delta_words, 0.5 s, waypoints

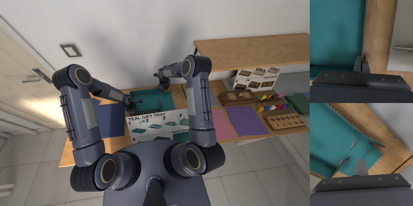R 72 716 560, 4 100 4, 63 -6 78, 0. L -147 776 385, 21 98 3, 16 -1 -99, 2. Base. Head -8 58. Camera 808, 0 85 53, 100 0 0

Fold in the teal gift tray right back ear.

R left 1 up 4 away 46 tipaway 7 cw 17 tipleft 2 open 1 L right 0 close 2 E500500
